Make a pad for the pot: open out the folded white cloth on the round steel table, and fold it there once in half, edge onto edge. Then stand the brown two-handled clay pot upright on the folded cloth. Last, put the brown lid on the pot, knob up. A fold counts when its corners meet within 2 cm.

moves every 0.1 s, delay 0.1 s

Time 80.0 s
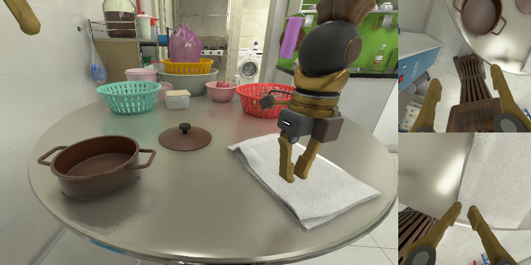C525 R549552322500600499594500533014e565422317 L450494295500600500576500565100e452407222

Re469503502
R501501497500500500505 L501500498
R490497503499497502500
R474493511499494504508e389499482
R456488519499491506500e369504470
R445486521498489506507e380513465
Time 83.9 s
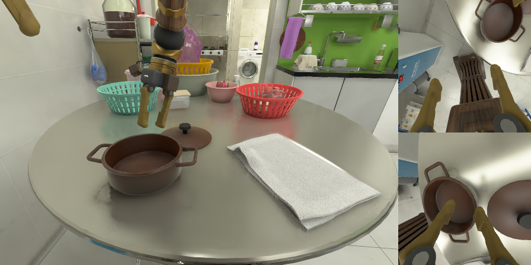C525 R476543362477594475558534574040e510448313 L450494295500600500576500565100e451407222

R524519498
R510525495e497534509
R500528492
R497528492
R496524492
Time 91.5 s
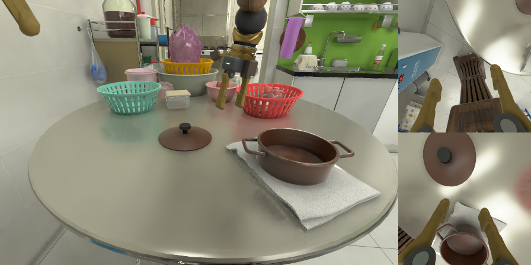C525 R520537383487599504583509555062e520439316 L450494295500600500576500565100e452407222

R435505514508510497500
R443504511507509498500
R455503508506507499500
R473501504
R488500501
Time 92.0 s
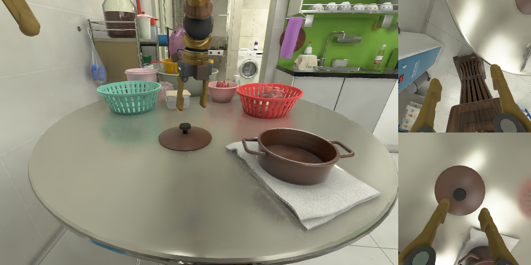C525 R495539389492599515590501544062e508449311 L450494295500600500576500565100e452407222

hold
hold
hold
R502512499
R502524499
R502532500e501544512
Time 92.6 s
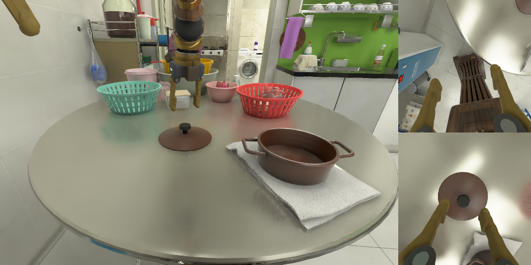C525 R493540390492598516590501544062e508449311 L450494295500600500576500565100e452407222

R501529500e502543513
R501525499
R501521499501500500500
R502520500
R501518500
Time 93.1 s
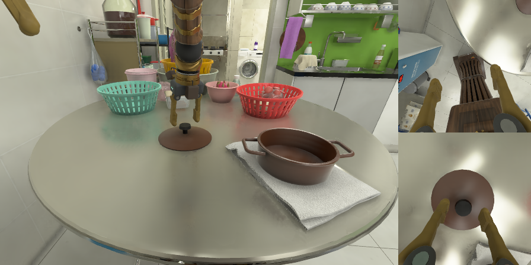C525 R493553390492599515590500544062e508459314 L450494295500600500576500565100e452407222

R501512499
hold
hold
hold
R502498497500500500460
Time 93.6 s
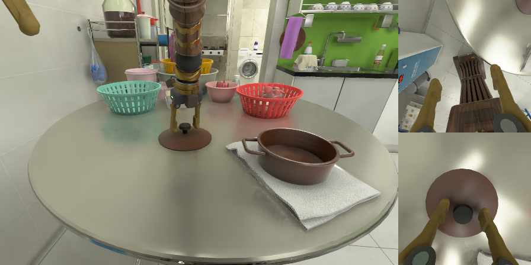C525 R493558391492598516590500544062e508463315 L450494295500600500576500565100e452407222

R502498497500500500460
R502498497500500500460
R502498498500500501460
R502498498500500501490
R501498498500500501490
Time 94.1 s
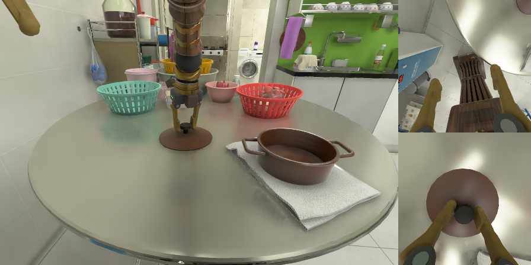C525 R493558391493599516590500544036e508463315 L450494295500600500576500565100e452407222

R501493498500500501490
R501483497
R502474497
R502470497
R502475497
R502484498
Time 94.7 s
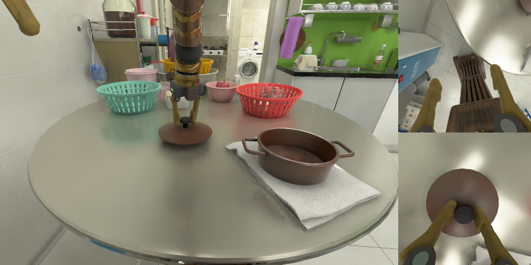C525 R493552391492598516590500544036e508458314 L450494295500600500576500565100e452407222

hold
hold
hold
R507482494
R513467490
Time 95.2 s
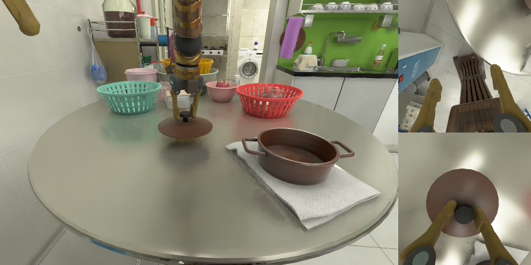C525 R493548391492598515590500544036e508456314 L450494295500600500576500565100e452407222

R523455485e500476492
R533456479
R545470474
R552485469
R558496466
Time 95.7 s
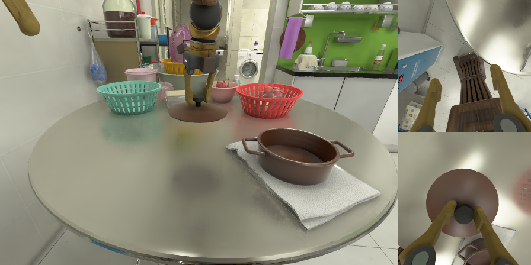C525 R507533382492598516590500544036e511436307 L450494295500600500576500565100e452407222

R559500465e518482503
R560500465
R560500465
R560500465
R561501465e532487509
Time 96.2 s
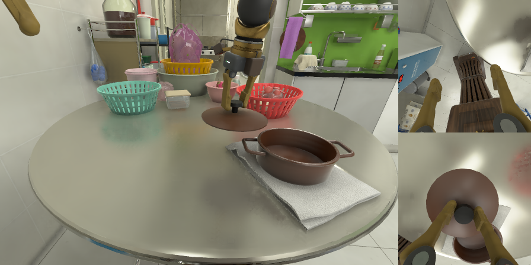C525 R532533368491598516590501544036e525422307 L450494295500600500576500565100e452407222

R561501465
R559501465
R553503468
R546506473
R534512480
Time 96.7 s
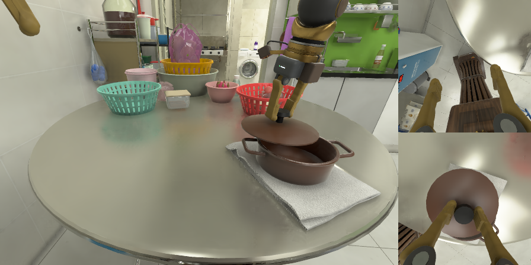C525 R553534355491598516590501544036e543414308 L450494295500600500576500565100e451407222

R523517486
R513517492e504517517
R507514496e495516515
R504508498e487513511
R502503498501500500524e483510508
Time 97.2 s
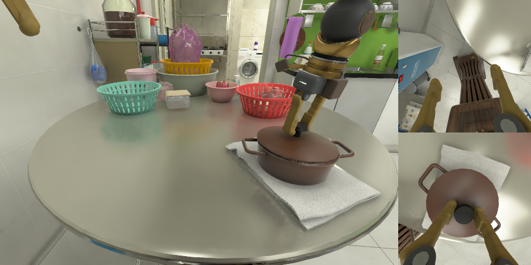C525 R561541351492598515590500544036e559416312 L450494295500600500576500565100e451407222

R502500498e481508507
Re480508507
hold
hold
hold
hold
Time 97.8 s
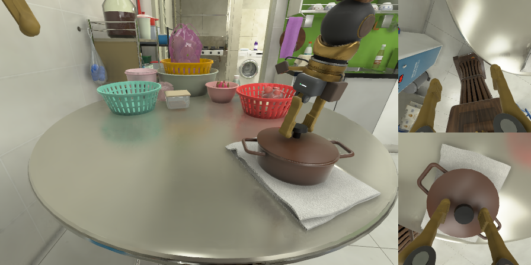C525 R561541351492598516590500544060e560416313 L450494295500600500576500565100e451407222

R502482497500501499506
R502465495500501499518
R495451488
R487448479500500500514
R477452470
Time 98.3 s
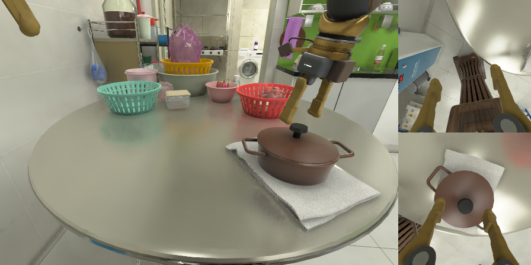C525 R559528348492598516590500544088e548408302 L450494295500600500576500565100e452407222

R470459465500500500512
R469468465e449491455
R474476470e456498464
R485486481e467504480
hold
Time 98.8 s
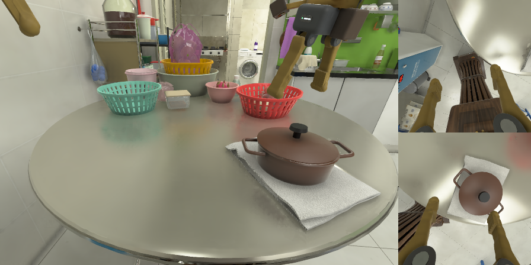C525 R547514335493598516590499544100e533400281 L450494295500600500576500565100e452407223

R499498497
hold
hold
hold
R502500499
hold
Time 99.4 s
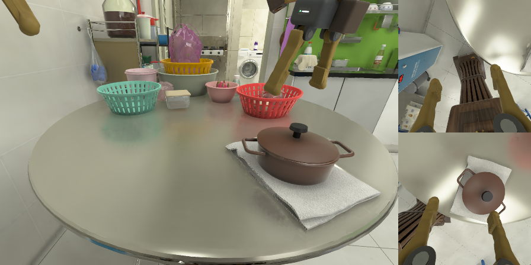C525 R547514335493598516590500544100e532400280 L450494295500600500576500565100e452407222

hold
hold
hold
hold
hold
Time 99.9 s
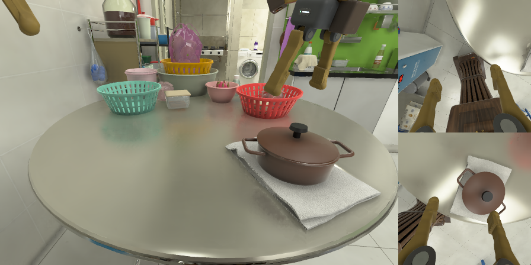C525 R547514335492598516590500544100e533400280 L450494295500600500576500565100e452407222

hold
hold
hold
hold
hold
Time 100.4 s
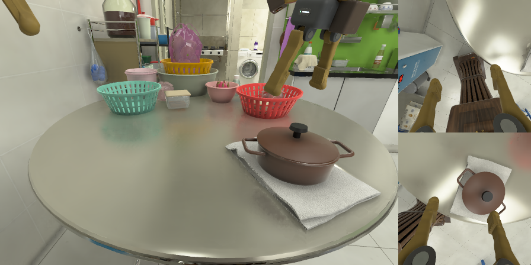C525 R547514335492598516590500544100e533400280 L450494295500600500576500565100e452407222

done
